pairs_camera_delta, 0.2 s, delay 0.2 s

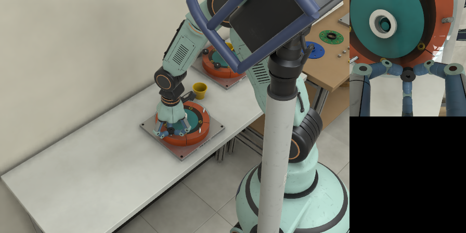R -13 54 1387, 0 69 72, 16 71 -68, 21, tips 0 -18 131, 16 10 131, -17 9 132. Base. Camera 1932, 1 -69 -72

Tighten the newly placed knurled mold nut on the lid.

position x=+1 y=+1 z=+0 rotation rx=-0.3 ry=+34.1 rz=+35.4 grip=-15 thumb thumb_x=+0 thumb_y=+2 thumb_z=-2 index index_x=-5 index_y=-3 index_z=-4 middle middle_x=+5 middle_y=-2 middle_z=-3 | base forward=+0 left=+0 turn_left=+0.0
